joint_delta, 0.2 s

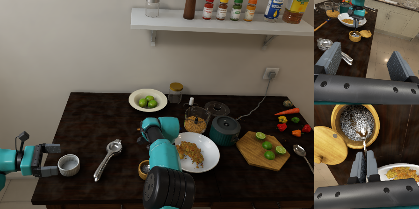R joints -16 52 68 -15 67 91, 751 -105 79, -3 9 -100, 93 38 0, 7. L joints 18 13 136 -93 -64 -156, 514 230 219, 45 -89 -10, -89 -45 0, 91. Camera 19 -235 949, 77 17 -61, 27 -96 6

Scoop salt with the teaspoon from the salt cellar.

R504503500522496505493
